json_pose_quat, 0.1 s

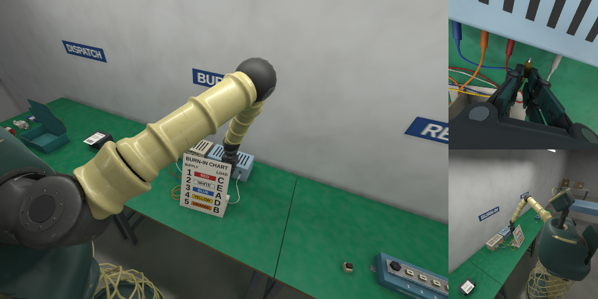R 657 -524 86, 0 0 -100, -32 -95 0, 11. Base. Camera -126 -536 945, 76 4 -65, 10 -99 5
{"arm": {"position": [0.657, -0.524, 0.086], "rotation": [0.000, -0.987, 0.160, 0.002], "gripper": 0.011}, "base": [0.000, 0.000, 0.000]}

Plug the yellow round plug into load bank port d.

{"arm": {"position": [0.655, -0.531, 0.069], "rotation": [-0.002, -0.987, 0.160, 0.000], "gripper": 0.000}}
